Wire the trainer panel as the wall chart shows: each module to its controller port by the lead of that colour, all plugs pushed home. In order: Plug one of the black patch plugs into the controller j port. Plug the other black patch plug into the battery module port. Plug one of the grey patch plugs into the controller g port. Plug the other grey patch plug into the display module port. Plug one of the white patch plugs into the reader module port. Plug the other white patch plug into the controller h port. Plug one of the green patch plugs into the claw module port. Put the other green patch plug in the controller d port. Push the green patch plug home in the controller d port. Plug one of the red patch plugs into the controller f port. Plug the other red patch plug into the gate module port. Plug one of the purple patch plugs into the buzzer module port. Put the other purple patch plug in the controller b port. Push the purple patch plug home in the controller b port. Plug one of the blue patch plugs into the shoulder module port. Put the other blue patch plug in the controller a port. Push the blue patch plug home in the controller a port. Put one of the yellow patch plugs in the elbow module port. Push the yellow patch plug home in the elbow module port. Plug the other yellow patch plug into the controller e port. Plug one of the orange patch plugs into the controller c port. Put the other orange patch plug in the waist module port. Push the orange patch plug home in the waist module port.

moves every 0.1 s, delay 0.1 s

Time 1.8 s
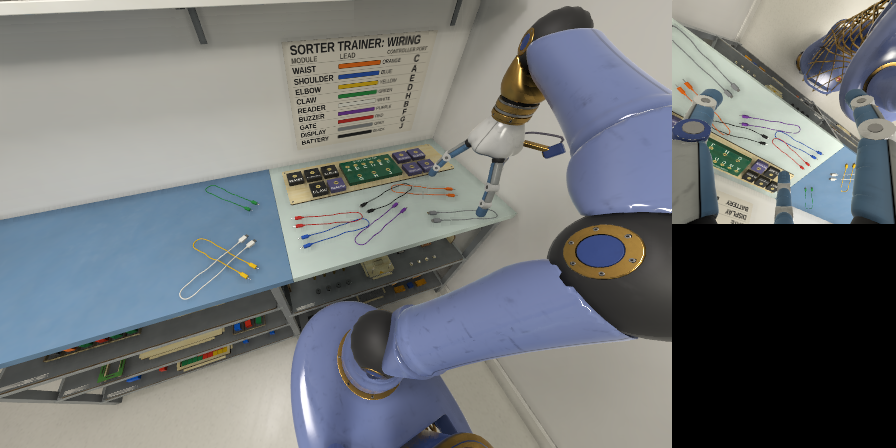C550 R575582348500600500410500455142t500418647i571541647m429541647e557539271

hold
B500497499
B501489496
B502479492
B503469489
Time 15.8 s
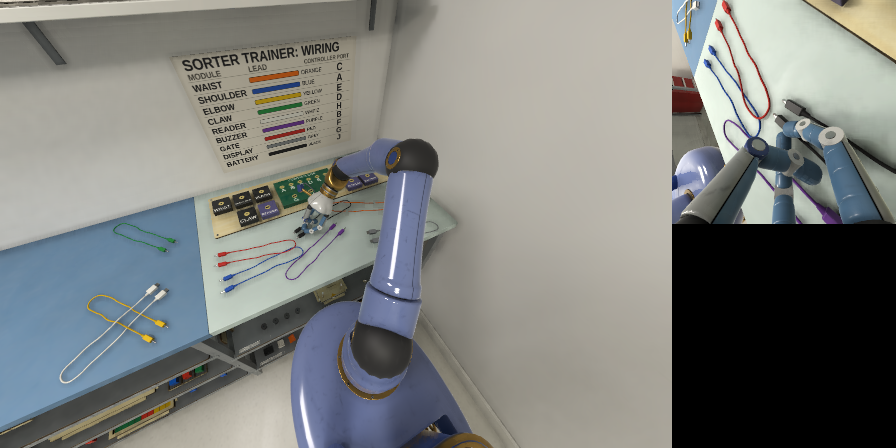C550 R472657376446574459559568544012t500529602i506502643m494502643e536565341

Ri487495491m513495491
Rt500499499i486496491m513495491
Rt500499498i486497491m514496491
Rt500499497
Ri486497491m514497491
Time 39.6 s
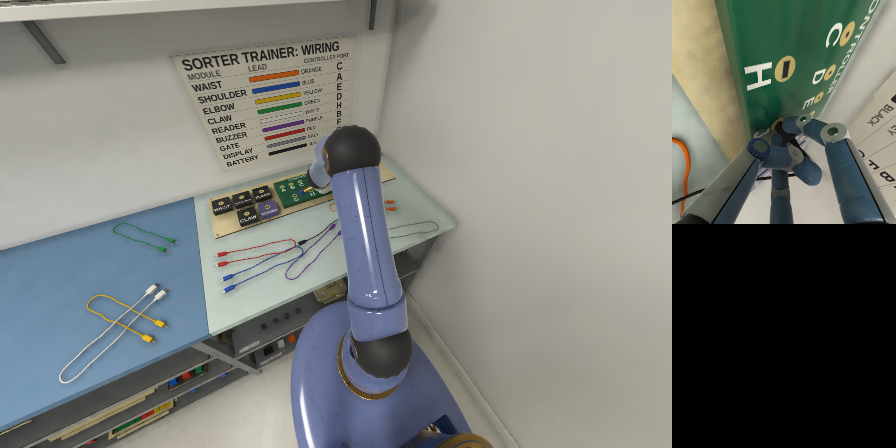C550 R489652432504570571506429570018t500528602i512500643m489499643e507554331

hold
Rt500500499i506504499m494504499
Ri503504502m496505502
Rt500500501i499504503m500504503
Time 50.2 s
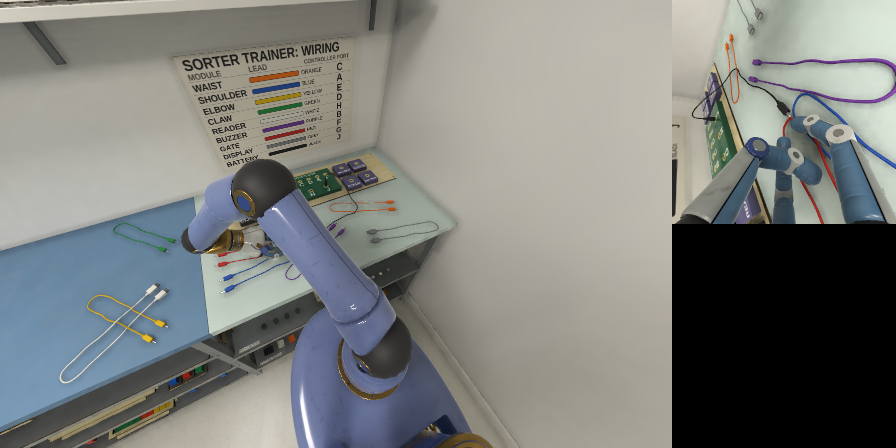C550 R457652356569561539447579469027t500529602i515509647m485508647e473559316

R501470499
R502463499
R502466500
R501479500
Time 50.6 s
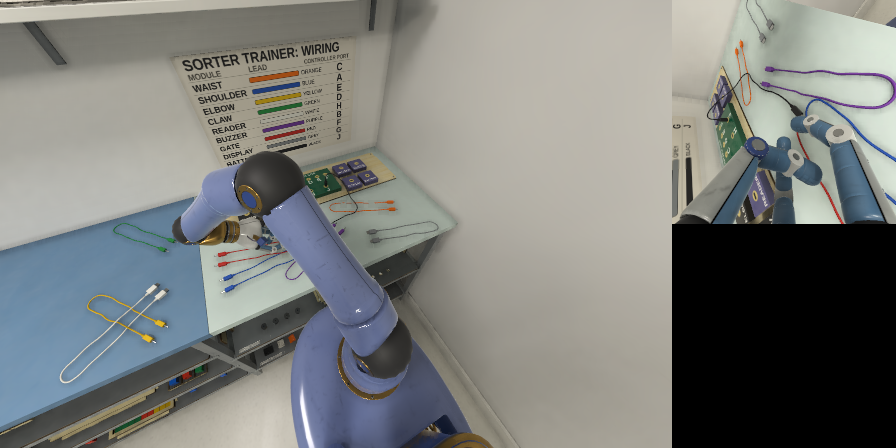C550 R458640356568562539447579469027t500529602i515509647m485508647e477554313

R501492500
hold
hold
hold
B498496500
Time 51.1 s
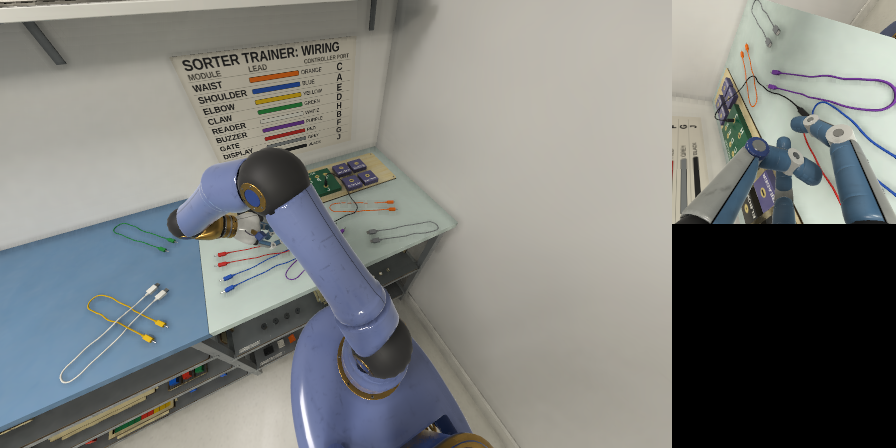C550 R458637356569561539447579469027t500529602i515509647m485508647e479552311

B494488500
B490479500
B486472500
B482465500
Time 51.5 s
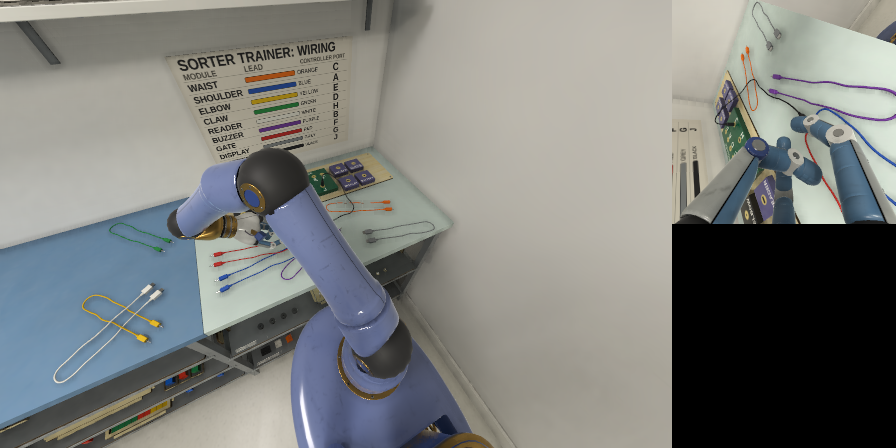C550 R458637356569561539447579469027t500529602i515509647m485508647e479552311

B479459500
B478455500
B477453500
B476452500
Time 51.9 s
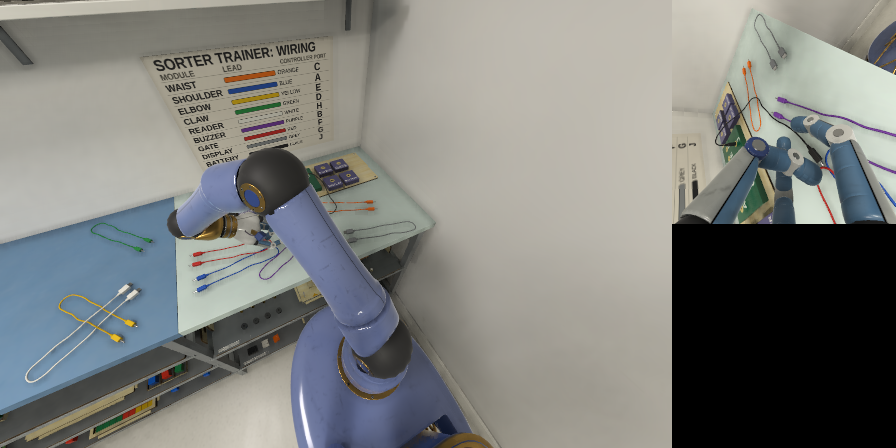C550 R458637356569561539447579469027t500529602i515509647m485508647e479552311

B476453499
B477455499
R499500500 B479459500
B483465500
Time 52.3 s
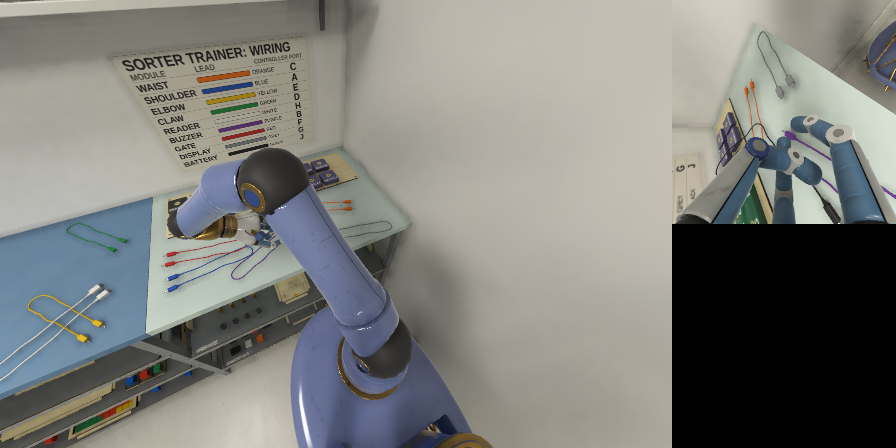C550 R458637356569561539447579469027t500529602i515509647m485508647e479552311

B486472500
B490480500
B494488500
hold
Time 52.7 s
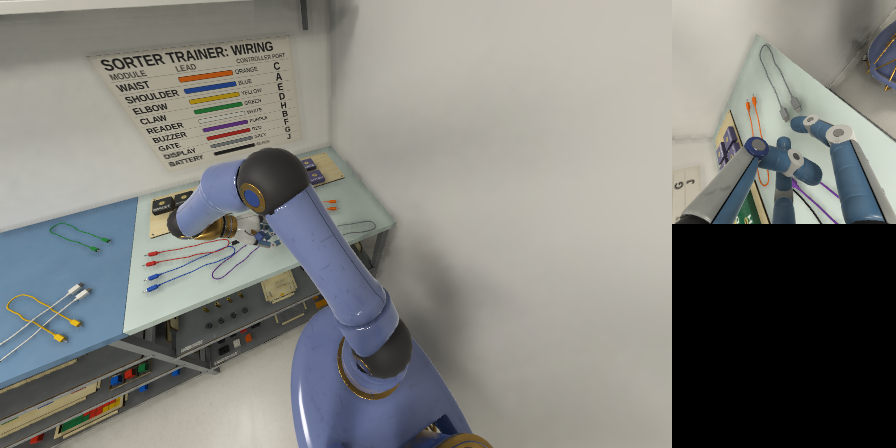C550 R458637356569561539447579469027t500529602i515509647m485508647e479552311

hold
hold
hold
hold
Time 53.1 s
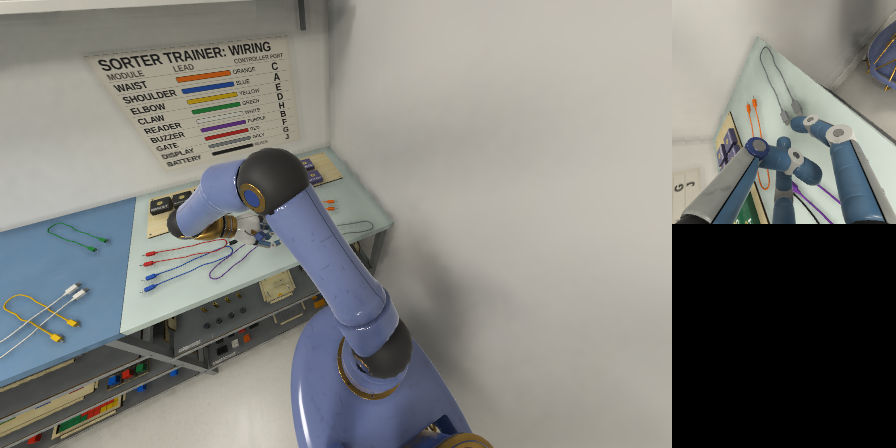C550 R458637356569561539447579469027t500529602i515509647m485508647e479552311

R499501501500499500500
R496504505498496501500
R492509510497492503500
R487513515495486505500e501499500
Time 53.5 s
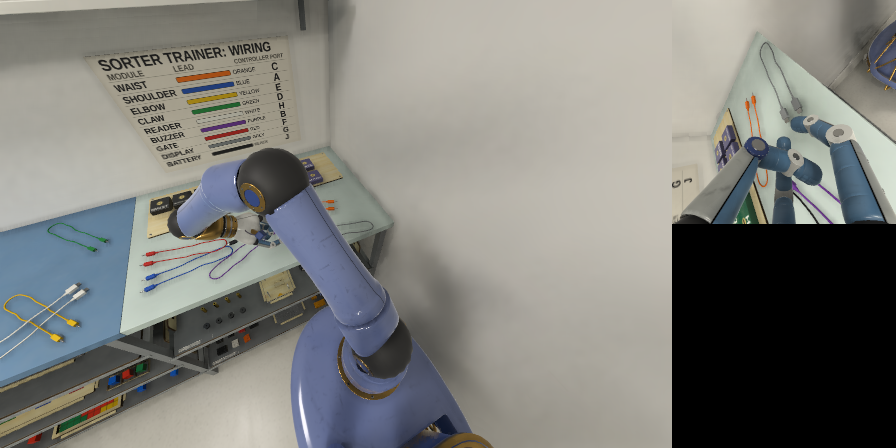C550 R457638357567563540448578466027t500529602i515509647m485508647e479552311

R480517519494481506500e501499500
R474519523493475506500e501500501
R467522525492470507500e502500502
R461522525491464507500e503499502
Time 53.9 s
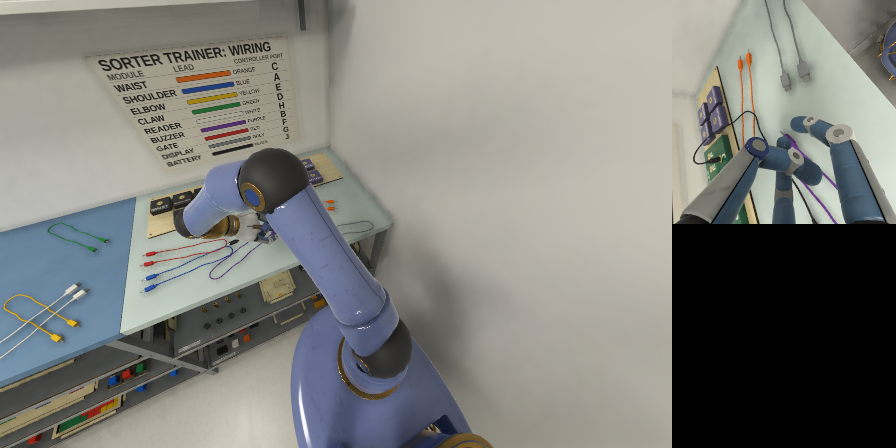C550 R447646366548571551456570444027t500529602i515509647m485508647e479552312

R455521523492458506500e504499502
R450519518493453506500e505499502
R445517510494449505500e505498503
R443514500496445504500e505498503
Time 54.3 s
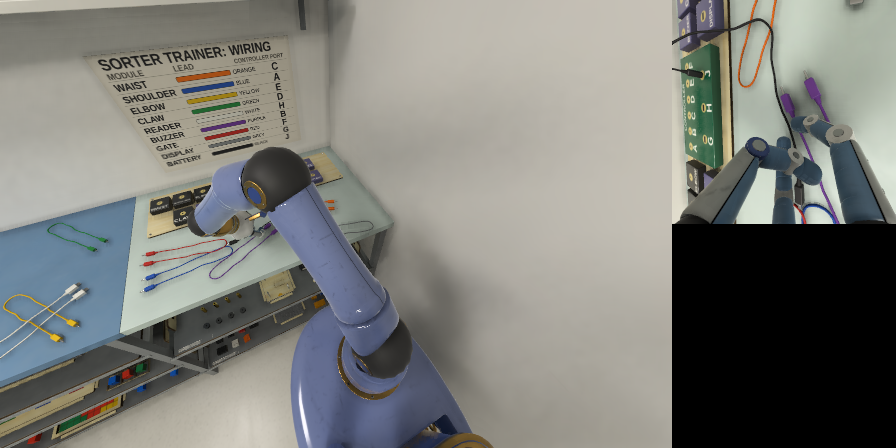C550 R426655375508580559494560420026t500529602i515509647m485508647e479553314

R444512489498442504500e505499503
R448508477500440505500e505499503
R455504466502440506500e505499503
R463501458503440507500e504500504
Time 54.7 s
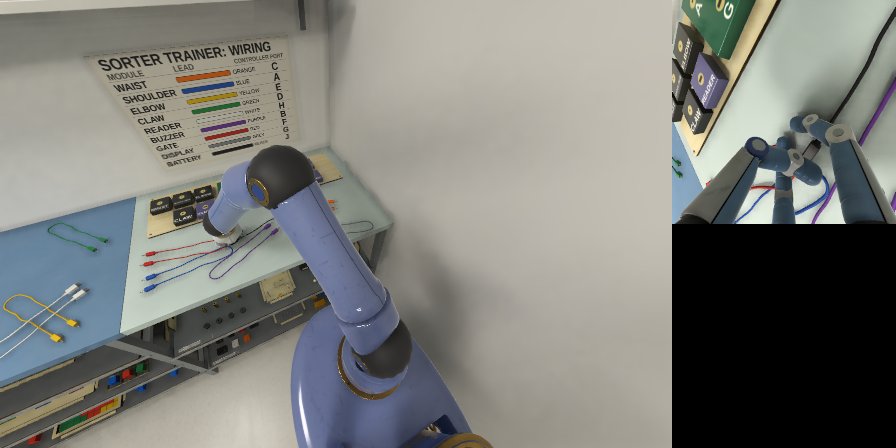C550 R403659368460581544553559439026t500529602i515508646m485508647e481553315

R473497460503444509500i499503501m499502500e505502508
R484489483503452513500i499506501m497505501
R500484509502462514500i500503501m499502501
R515483525501468513500i500499500
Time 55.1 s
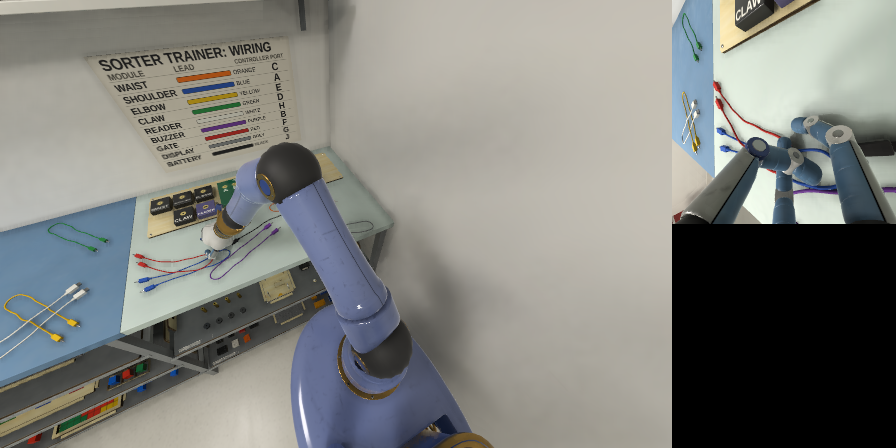C550 R393657357430571506571570491027t500529602i514511647m485510647e483554319

R528487526501472510500m501499500e523516533
R538491523501474506500e525515531
R543495520500477504500e523514526
R543498515499481502500e520513521
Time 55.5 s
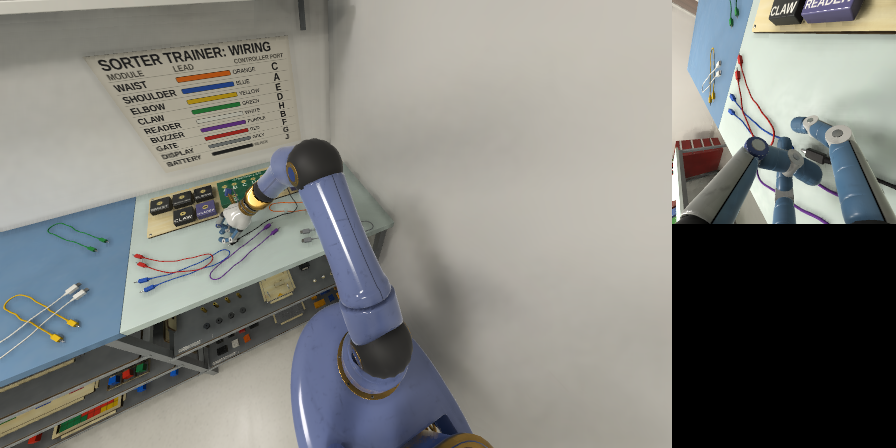C550 R404651366425563479560577519027t500529602i515509647m485509647e491559331

R539500512499485500500m500499500e518511516
R532500509499488499500e514508512
R523500505499492499500
R512501502
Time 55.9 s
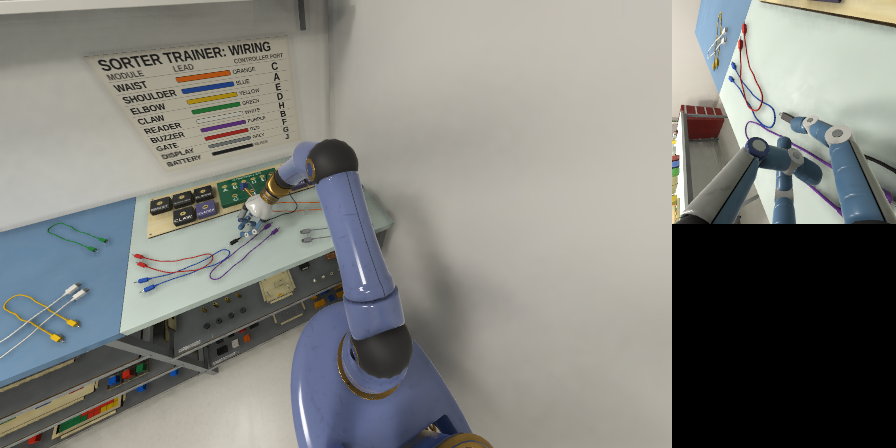C550 R419651370431563464555578529026t500529602i515509647m485509647e498563337

hold
R500500500500499500500
hold
hold
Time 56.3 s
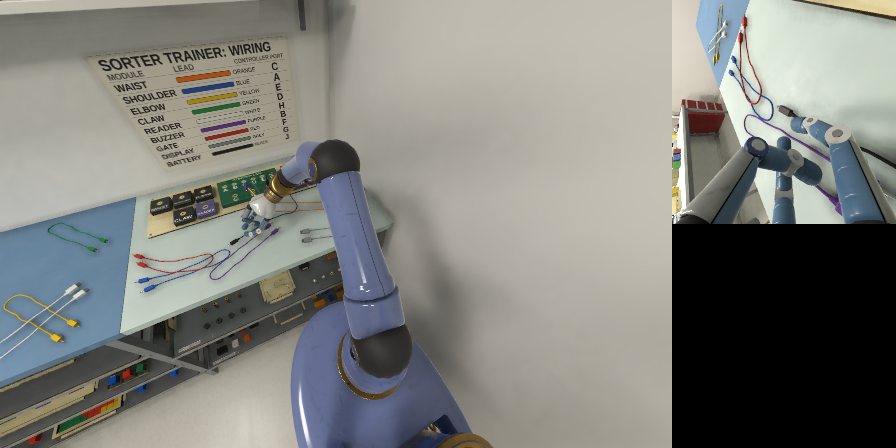C550 R421651371432563463555578530026t500529602i515509647m485509647e499564338

R493502500500495500500
R486505499500489500500
R483507497500486500500
R484506494500486500500
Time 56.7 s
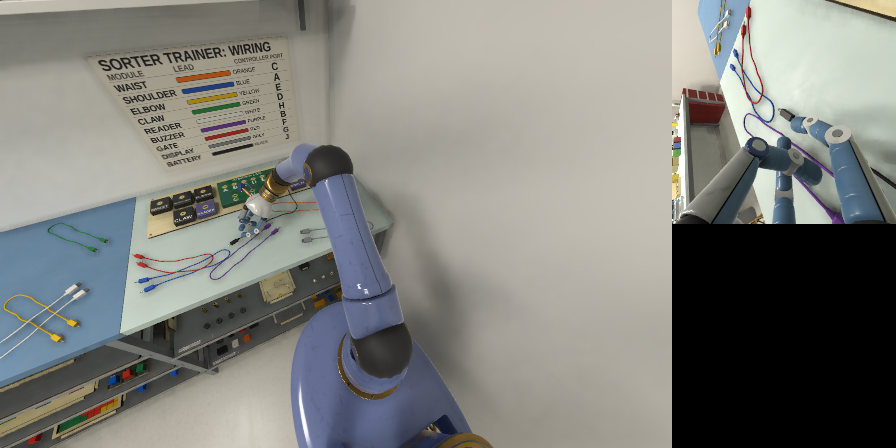C550 R418653370436563456552578536026t500529602i515509647m485509647e497568340

R486506493500486501500
R488507492499487501500
R492508493499492500500
R495509495
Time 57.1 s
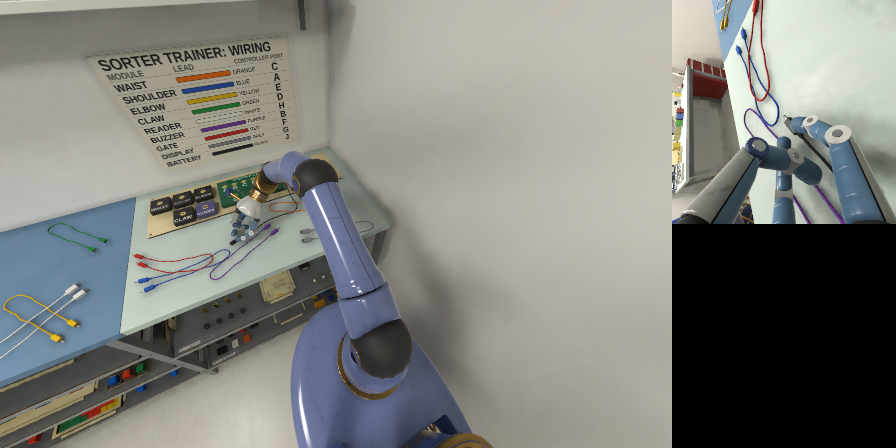C550 R412656367445562444543578545026t500529602i515509647m485509647e489578343

R498508496
R499506498
hold
hold
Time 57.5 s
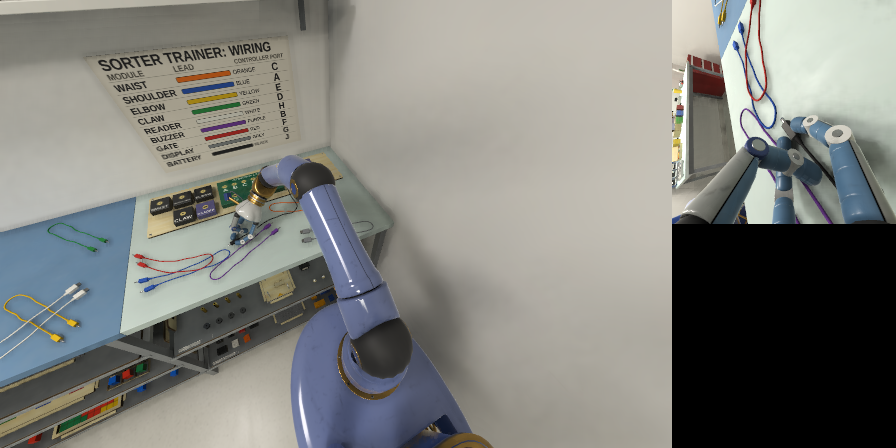C550 R411659365446562443543578545026t500529602i515509647m485509647e488580344

hold
R500501500
R500502500
hold
Ri501500500
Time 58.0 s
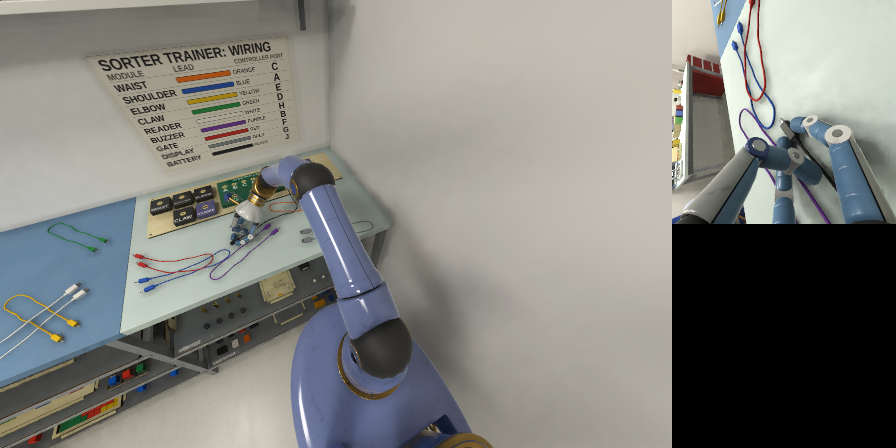C550 R411659366446562443543578545026t500529602i514508647m485509647e488580344

hold
Rm500501499
Ri502502500
R500501500
Ri502503500
Rm499500501
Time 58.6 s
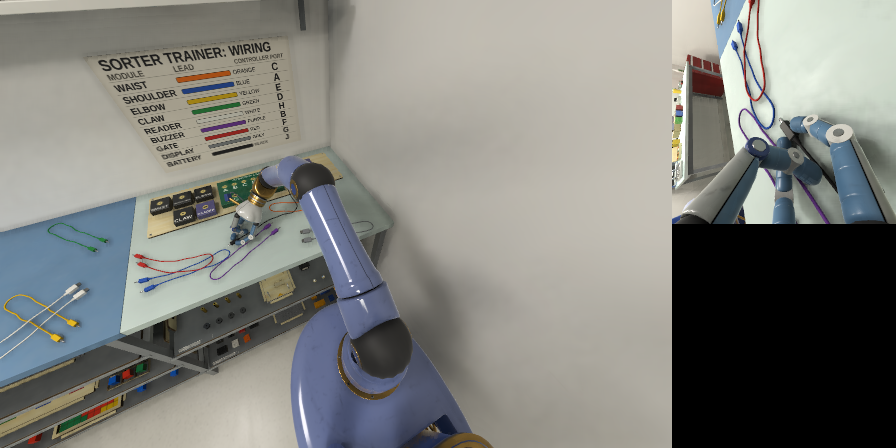C550 R411659366446562443543578545026t500529602i515508646m485508646e488580344

R500501500i501504501m499501502
Ri500504502
Ri499504502m499502502
Ri492499500m507497500
Ri486493493m514493493
Ri488494493
Ri490497494m511496493
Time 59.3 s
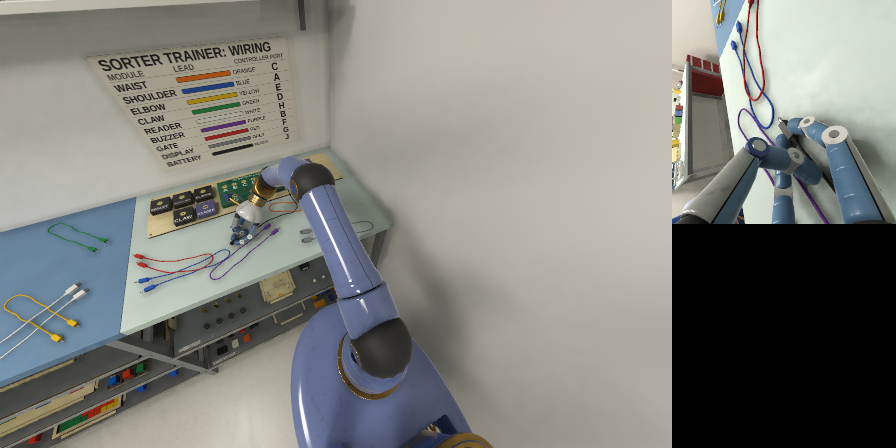C550 R411660366446562444543578545020t500529602i512505646m488504646e488580344

Ri491501496m510500495
hold
Rt500499498m510501496
Rt500499497i491499496
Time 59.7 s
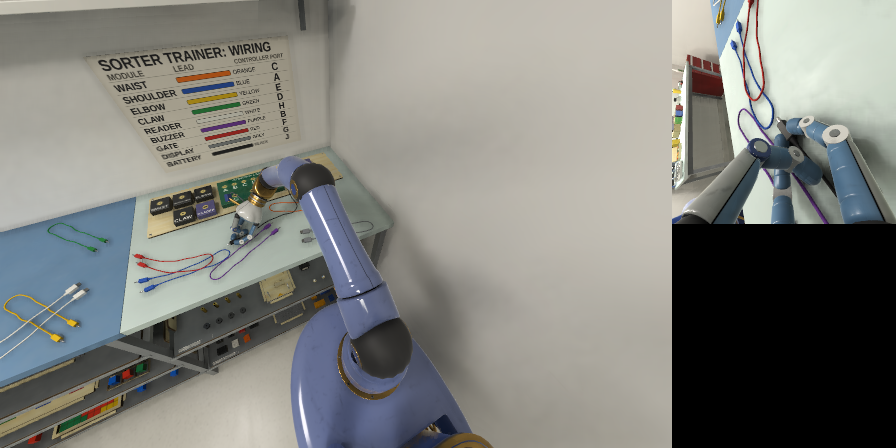C550 R411660366446562444543578545020t500529602i512505645m488504645e488581344

hold
hold
Ri490496497m511496496
Rt500500501i487494492m514495492
Rt500500502
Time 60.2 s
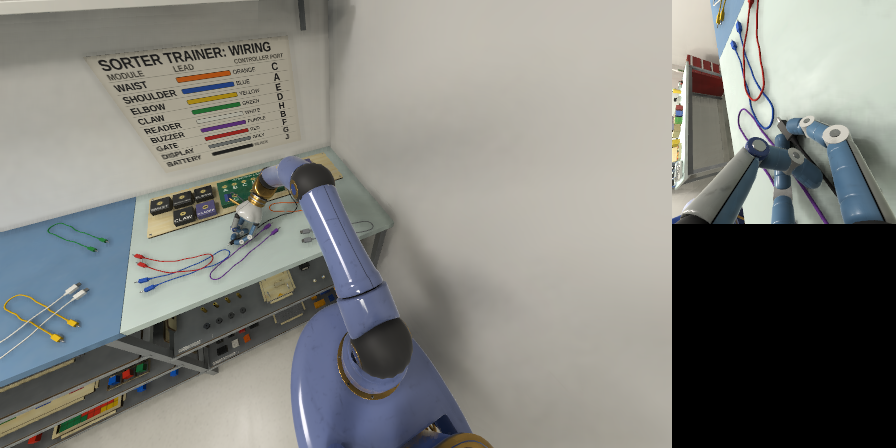C550 R411660366446562444543578545019t500528599i512505645m489504645e488581344

hold
Rt500501502i487499493m513499493
Rm513500494
Rt500500498
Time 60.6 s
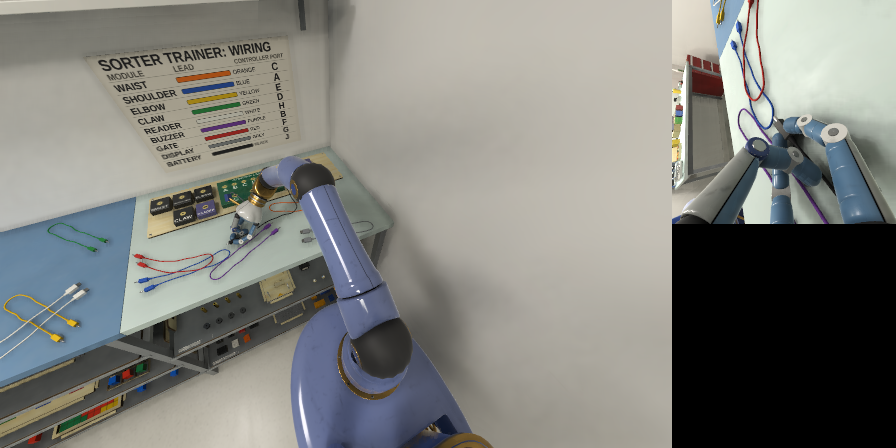C550 R411660366446562444543578545018t500528602i512502644m489500644e488581344

hold
hold
hold
hold
R501485500
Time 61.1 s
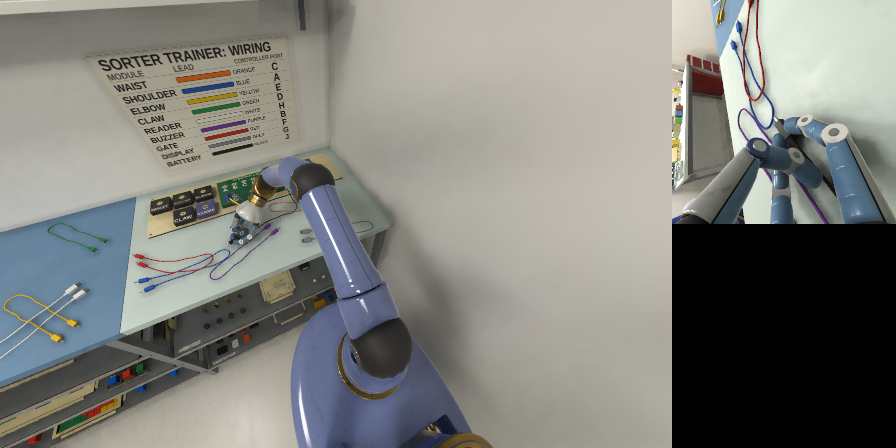C550 R411660366446562444543578545018t500528599i512502644m489501644e488581344

R501471500
R501464500
R500466500
R499467500
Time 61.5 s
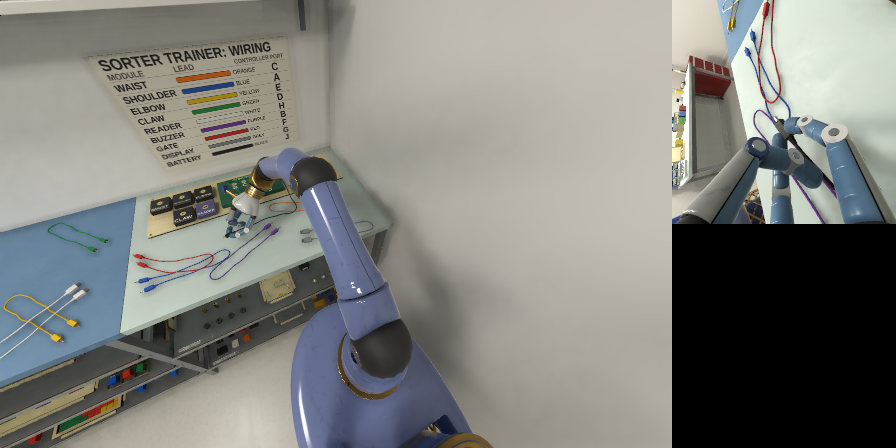C550 R412648366446563444543578545018t500528600i512502644m489501644e489575342

R499469499
R499480499
hold
hold
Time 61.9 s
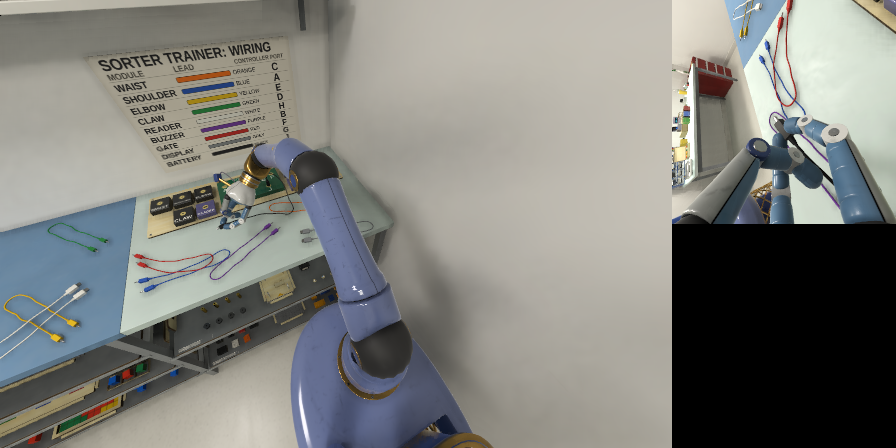C550 R411638365446563444543578545018t500528599i512502644m489501644e489570339

hold
hold
B505505500
B513514500
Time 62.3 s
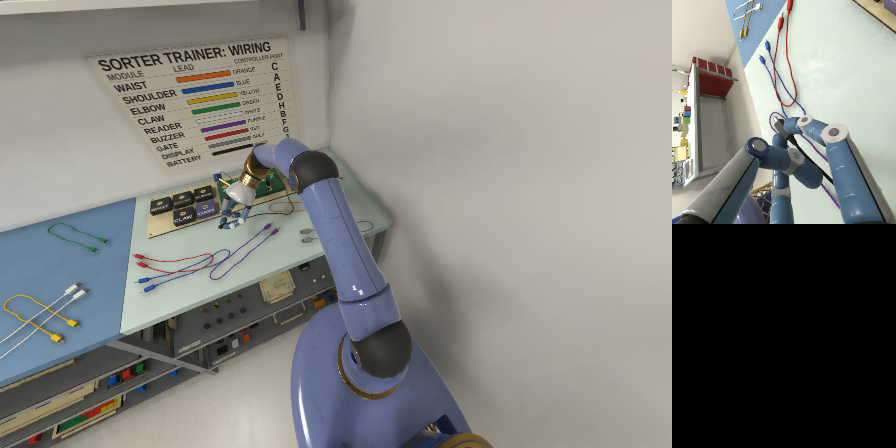C550 R411638365446562444543578545018t500528599i512502644m489501644e489570339

R498501501 B523525500
B530533500
B535537500
B537539500
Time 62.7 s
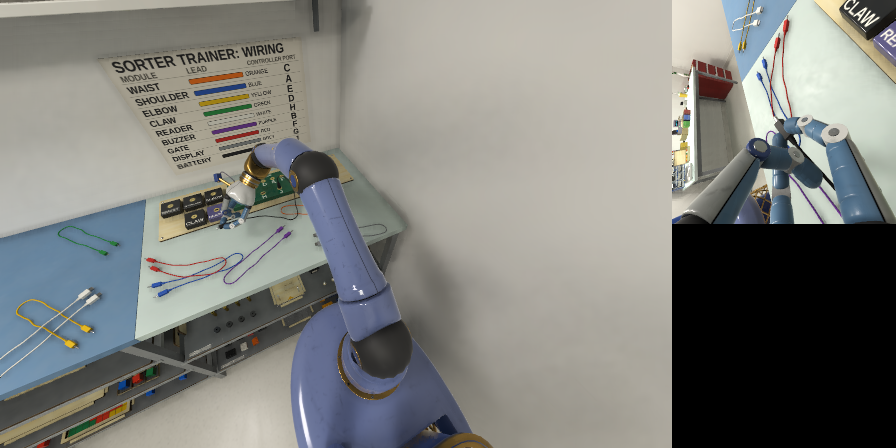C550 R411638365446562444543578545018t500528600i512502644m489501644e492570338

B535538500
B531535500
B525527500
B517518500
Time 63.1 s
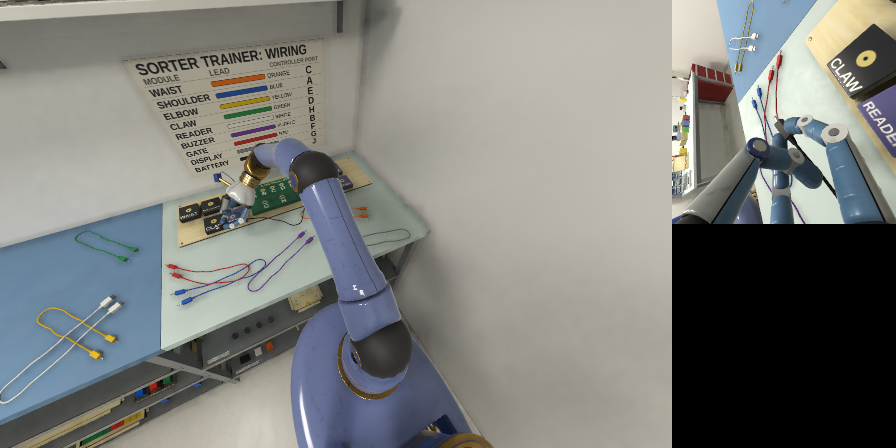C550 R411638365446562443543578545018t500528599i512502644m489501644e492570339

hold
hold
hold
hold
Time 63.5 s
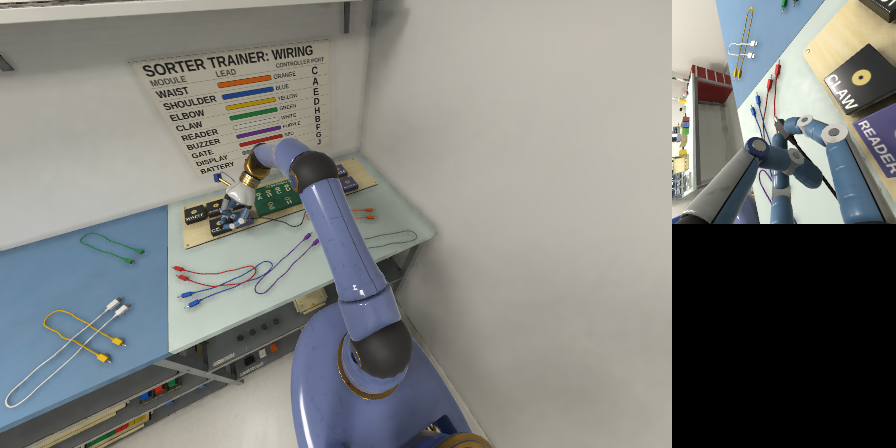C550 R411638366446562444543578545018t500528600i512502644m489501644e489570339

hold
hold
R510495507501503499500
R520491513502506498500
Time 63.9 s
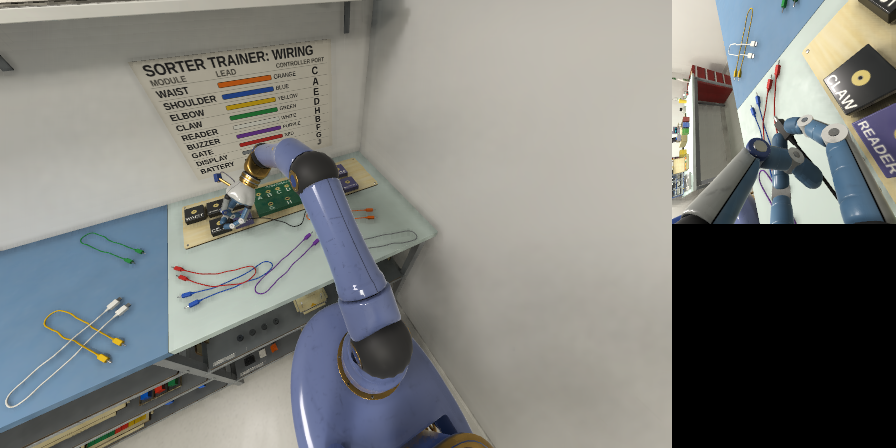C550 R411638366446562444544578545018t500528599i512502644m489501644e490570339

R525489516503511497500
R524489516503516496500
R521491514503518495500
R519494512504518494500
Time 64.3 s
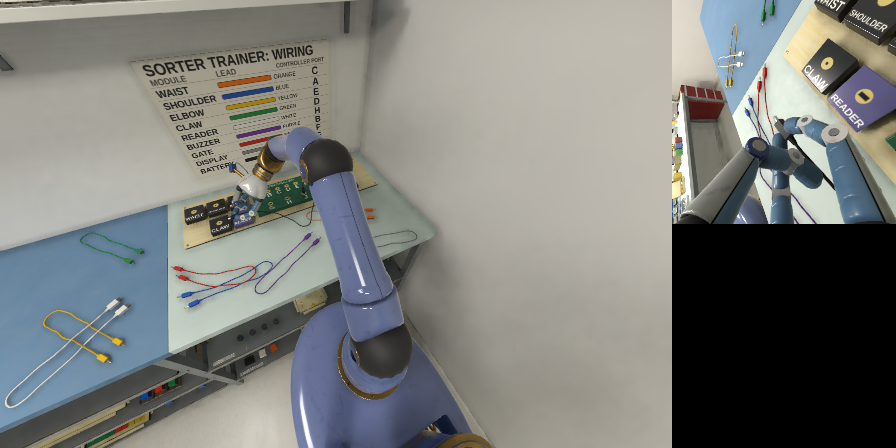C550 R421634373440567457555574539018t500528599i512502644m489501644e496562336

R515497509503518494500
R514497507503519494500
R513497507503519493500
R512496506502518493500
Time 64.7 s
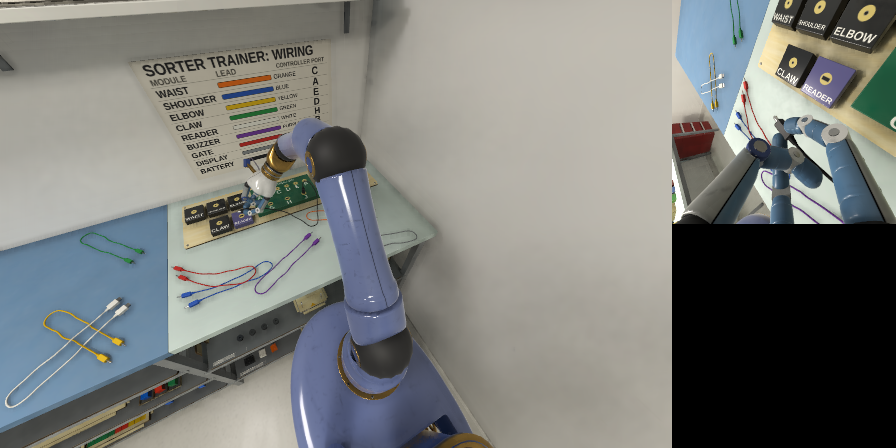C550 R428633377436574477570568524018t500528600i512502644m489501644e500552327

R511496507502518493500
R510496508501518493500
R511496508501519493500
R511497508500519493500
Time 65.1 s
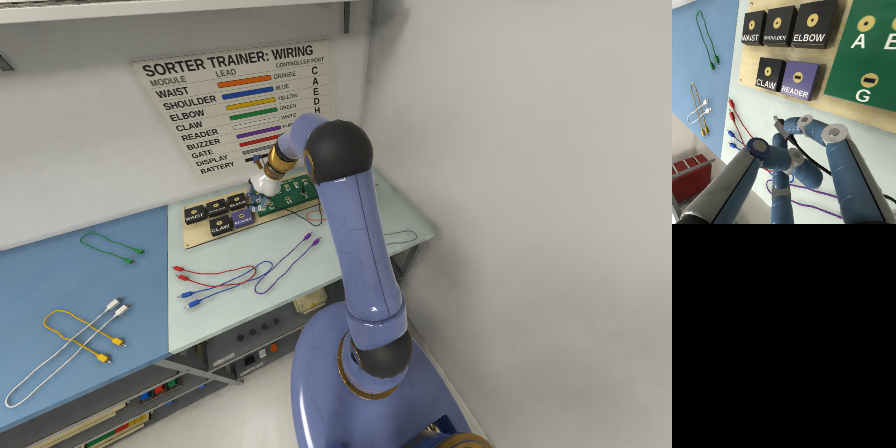C550 R432631381440580495580560505018t500528599i512502644m489501644e501546319

R511496507500518493500
R511496508500518493500
R512496508499518493500
R512496508498518493500
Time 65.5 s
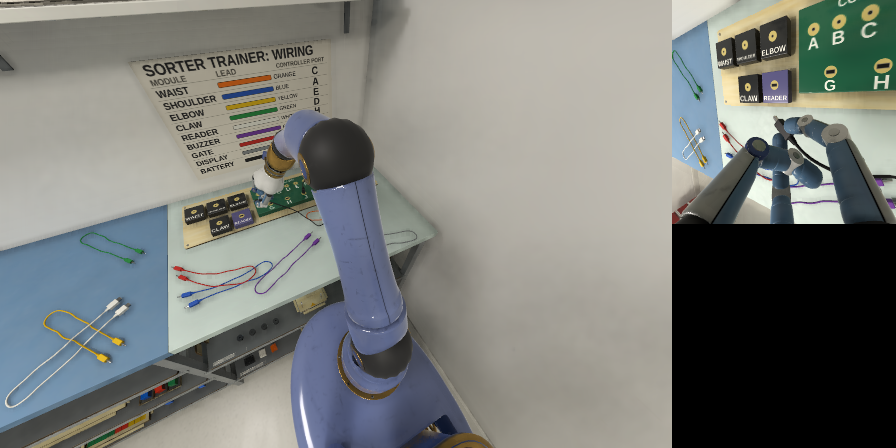C550 R438630384449585510584552483018t500528600i512502644m489501644e500542312

R512497508498519493500
R512498507498519493500
R512498507498518494500
R511498508497518494500e486502493
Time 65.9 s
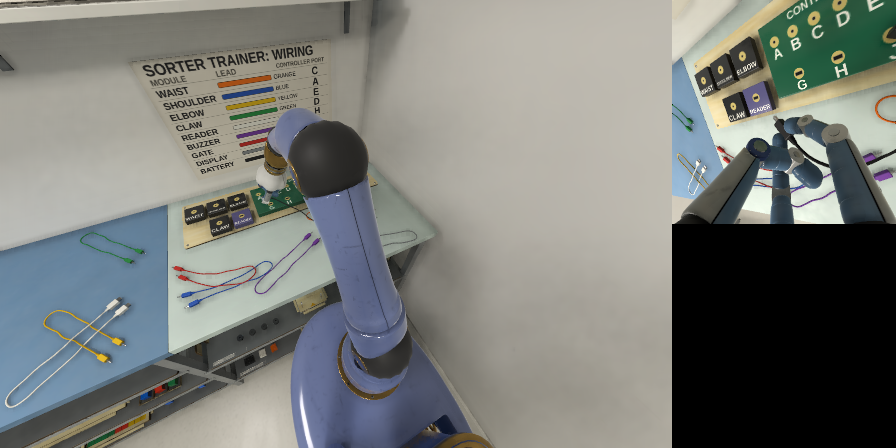C550 R443629388461590519580543459018t500528599i512502644m489501644e498541308

R510498508496519494500e480504493
R509499508496519494500e477506494
R511498509496518495500e476508495
R512498509496518495500e475510497
